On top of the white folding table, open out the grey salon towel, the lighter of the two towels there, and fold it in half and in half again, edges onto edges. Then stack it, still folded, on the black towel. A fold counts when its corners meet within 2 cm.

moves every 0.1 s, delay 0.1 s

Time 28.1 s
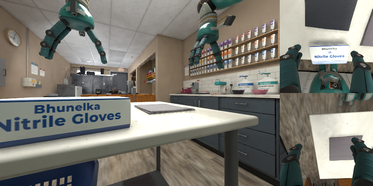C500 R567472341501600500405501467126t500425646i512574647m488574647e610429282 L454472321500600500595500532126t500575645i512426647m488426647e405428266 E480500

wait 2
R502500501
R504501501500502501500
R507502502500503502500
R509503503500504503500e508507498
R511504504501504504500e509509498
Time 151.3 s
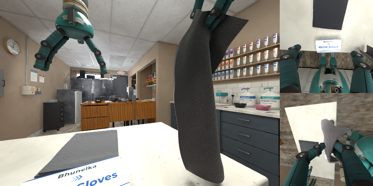C500 R543455306494598517534518408000t500490646i512505647m488509647e609434278 L454481315500600500594500533126t500575645i512426647m488426647e416445254 E480500

R514510466
R511517472
R507526482496500499500
R504535491493501498500
R502541497492500497500
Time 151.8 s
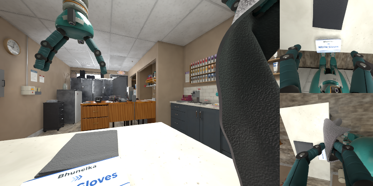C500 R550463290494598517533518407000t500490646i512505647m488509647e619439271 L454481315500600500594500533126t500575645i512426647m488426647e416445254 E480500

R501543499492500497500
R500543499493500498500
R500543499493500498500
R500543501492500497500e501506503
R500543503492500497500
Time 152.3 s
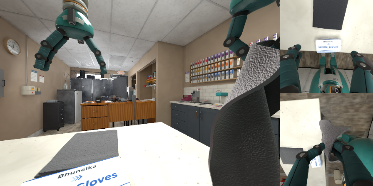C500 R551487288499600502534502406000t500490646i512505647m488510648e622445271 L454481315499600501594500533126t500575645i512426647m488426647e416445254 E480500

R499543503492500497500
R499543503492500497500
R499544503492500497500
R499544503492500497500
R498544504492500497500
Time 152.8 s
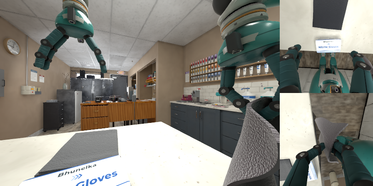C500 R551510289506599486533485407000t500490646i512505647m488510648e619448278 L454480315499600501594500533126t500575645i512426647m488426647e416444255 E480500

R498543506492500498500e487509518
R496538511494500498500
R494533518496500499500
R490528526
R488524532
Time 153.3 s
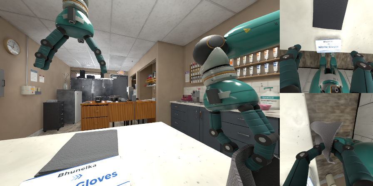C500 R549532294510596473533471410000t500490646i512505647m488510648e611454288 L454480315499600501594500533126t500575645i512426647m488426647e416445255 E480500

R487521535502500500500
R487518535
R487514537504500502500
R486510538507500503500e483504511
R486507539508500503500
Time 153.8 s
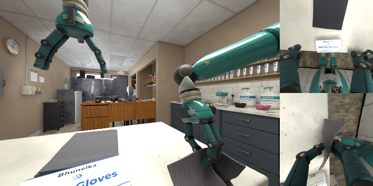C500 R542542313509596475533474409000t500490646i512505647m488510648e600461298 L454480315499600500594500533126t500575645i512426647m488426647e416445255 E480500

R486504540508500503500
R485503540508500503500
R486504538508500503500
R488504532507500502500
R490503526506500502500
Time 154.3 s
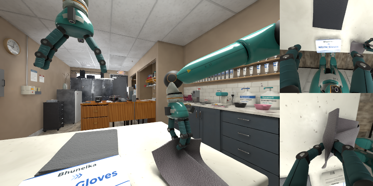C499 R535545336504599489534488407000t500490646i512505647m488510648e591464305 L454480317499600501594500533126t500575645i512426647m488426647e417444256 E480500

R493502519
R496501513503500501500
R498501507
hold
hold
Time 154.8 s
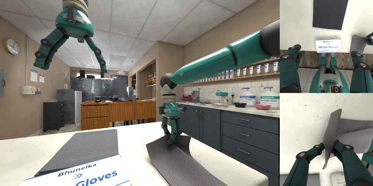C499 R531546346502600495534495406000t500490646i512505647m488510648e587466307 L454480317499600500594500533126t500575645i512426647m488426647e417444256 E480500

hold
hold
hold
hold
hold
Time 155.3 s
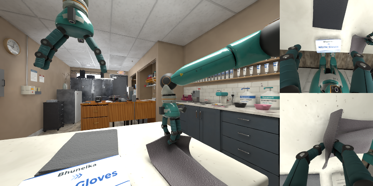C499 R531546346502600495534495406000t500490646i512505647m488510648e587466307 L454480317500600500594500533126t500575645i512426647m488426647e417444256 E480500

hold
hold
hold
hold
hold
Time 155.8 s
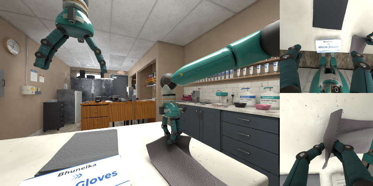C499 R531546346502600495534495406000t500490646i512505647m488510648e587466307 L454480317500600500594500533126t500575645i512426647m488426647e417444256 E480500

hold
hold
hold
hold
hold
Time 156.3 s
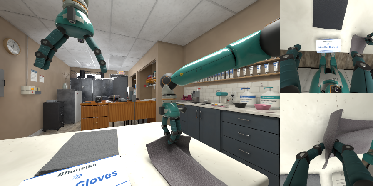C499 R531546346502600495534495406000t500490646i512505647m488510648e587466307 L454480317500600500594500533126t500575645i512426647m488426647e417444256 E480500

hold
hold
hold
hold
hold
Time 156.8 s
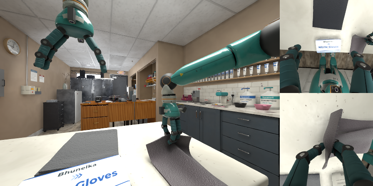C499 R531546346502600495534495406000t500490646i512505647m488510648e587466307 L454480317500600500594500533126t500575645i512426647m488426647e417444256 E480500

hold
hold
hold
hold
hold
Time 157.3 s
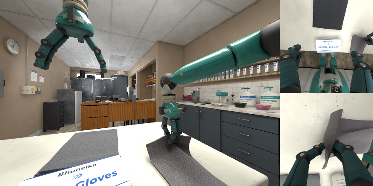C499 R531546346502600495534495406000t500490646i512505647m488510648e587466307 L454480317500600500594500533126t500575645i512426647m488426647e417444256 E480500

hold
hold
hold
hold
hold
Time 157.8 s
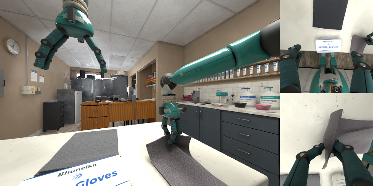C499 R531546346502600495534495406000t500490646i512505647m488510648e587466307 L454480317500600500594500533126t500575645i512426647m488426647e417444256 E480500

hold
R502490494
R504479488501500500500
R506469483e516479489
R508464479501500500500e519477486
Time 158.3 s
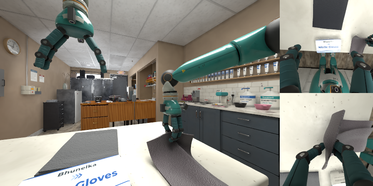C499 R532542343502600496534496406000t500490646i512505647m488510648e590463305 L454480317500600500594500533126t500575645i512426647m488426647e417444256 E480500

R508461477501500501500e520478485
R508461477
R509461477501500500500
R508460478
R508461478
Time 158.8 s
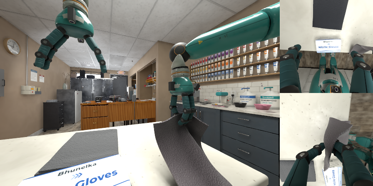C499 R536521331501600499534499406000t500490646i512505647m488509648e601451297 L454480317500600500594500533126t500575645i512426647m488426647e416444256 E480500

R508461479500500500500
R506461482
R504461487501500500500
R502459494503501501500e503486490
R499458500505501502500e501485491
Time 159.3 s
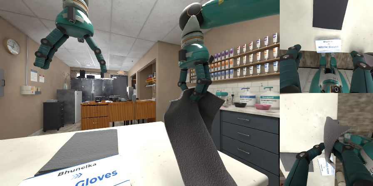C499 R540500321500600501534501406000t500490646i512505647m488509647e607445290 L454480317500600500594500533126t500575645i512426647m488426647e416444256 E480500

R497458506506500502500
R495458510506499502500
R494457512506500502500
R494458513506500502500
R493458513506500502500
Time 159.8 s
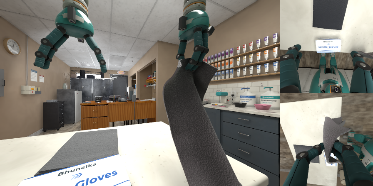C499 R538477325496599511534512407000t500490646i512505647m488509647e605438287 L454480317499600500594500533126t500575645i512426647m488426647e416444256 E480500

R493460514506500502500
R492465518507500502500
R491472522507500502500e485489502
R489480527506500503500e483491504
R487487533507500503500
